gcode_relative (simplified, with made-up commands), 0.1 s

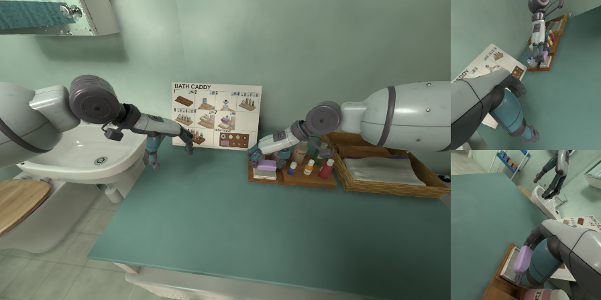R 651 -209 80, 19 -4 -98, 22 98 1, 69, tips 21 13 153, 30 102 155, 6 103 155. L 640 125 160, 0 0 -100, -54 84 0, 96, tips 21 0 154, 30 -116 155, 6 -117 155. Base. Head -6 41. Camera 240 -9 527, 75 -7 -66, -10 -100 0

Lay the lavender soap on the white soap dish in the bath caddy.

T1 G91 G1 X0.4 Y-0.2 Z-3.7 A0.0 B0.0 C0.0 S54.7
T2 G91 G1 X0.0 Y0.0 Z0.0 A0.0 B0.0 C0.0 S96.4
